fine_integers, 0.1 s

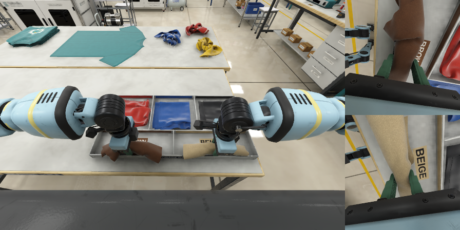R 374 -162 880, 0 0 -100, 100 -2 0, 28. L 384 161 880, 0 0 -100, 100 -2 0, 42. Base. Head 0 52. Camera 162 0 1361, 61 0 -79, 0 -100 0
37444,-16246,87975,22432,21963,18,2784,38413,16097,88017,-22429,-21970,30,4214,0,0,0,3,9080

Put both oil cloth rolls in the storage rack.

39042,-16346,87575,22422,21962,44,1791,40111,16100,87617,-22445,-21986,26,3218,0,12,1,-9,9071
